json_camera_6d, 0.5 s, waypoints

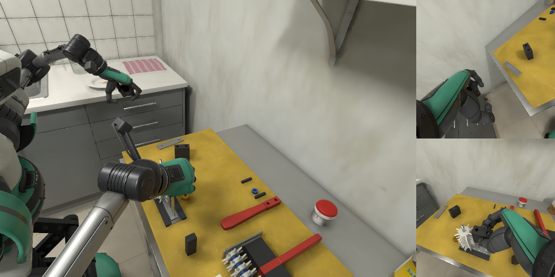R -93 97 556, -31 38 87, 87 -25 42, 17, tips 15 31 125, 24 63 125, 7 63 125, -10 43 56, -22 42 51. L -299 -128 826, -5 80 59, -87 25 -42, 28, tips 16 -17 107, 16 -77 107, 6 -44 74, -10 -40 66, -22 -39 60. Base. Camera 613, 6 -80 -59
{"right": {"position": [-0.093, 0.097, 0.556], "rotation": [-0.379, -0.890, 0.254, 0.873, -0.254, 0.416], "gripper": 0.017, "thumb": [0.015, 0.031, 0.125], "index": [0.024, 0.063, 0.125], "middle": [0.007, 0.063, 0.125], "ring": [-0.010, 0.043, 0.056], "little": [-0.022, 0.042, 0.051]}, "left": {"position": [-0.299, -0.128, 0.826], "rotation": [0.484, 0.539, -0.689, -0.873, 0.250, -0.418], "gripper": 0.028, "thumb": [0.016, -0.017, 0.107], "index": [0.016, -0.077, 0.107], "middle": [0.006, -0.044, 0.074], "ring": [-0.010, -0.040, 0.066], "little": [-0.022, -0.039, 0.060]}, "base": [0.000, 0.000, 0.000]}

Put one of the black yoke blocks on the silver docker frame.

{"right": {"position": [-0.098, 0.161, 0.604], "rotation": [-0.369, -0.893, 0.257, 0.876, -0.242, 0.417], "gripper": 0.002, "thumb": [0.019, 0.053, 0.117], "index": [0.022, 0.052, 0.122], "middle": [0.006, 0.052, 0.121], "ring": [-0.010, 0.043, 0.056], "little": [-0.021, 0.041, 0.051]}, "left": {"position": [-0.299, -0.128, 0.826], "rotation": [0.484, 0.539, -0.689, -0.873, 0.250, -0.419], "gripper": 0.028, "thumb": [0.016, -0.018, 0.107], "index": [0.016, -0.076, 0.108], "middle": [0.006, -0.044, 0.073], "ring": [-0.010, -0.040, 0.065], "little": [-0.021, -0.039, 0.060]}, "base": [0.000, 0.000, 0.000]}
